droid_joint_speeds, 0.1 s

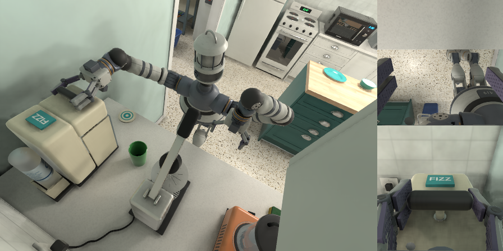R joints 142 49 101 88 -124 -61 44, 608 -281 356, 99 0 -13, 0 -100 0, 79. L joints 170 39 72 85 -46 -115 48, 340 220 218, 0 0 -100, 0 -100 0, 120. Torso joints 392. Camera 813 171 782, -61 -16 -78, -46 87 18

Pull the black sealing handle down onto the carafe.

[0.00, 0.00, 0.00, 0.00, 0.00, 0.00, 0.00, 0.22, 0.00, 0.00, 0.00, 0.00, 0.00, 0.00, 0.00, 0.00, 0.000]
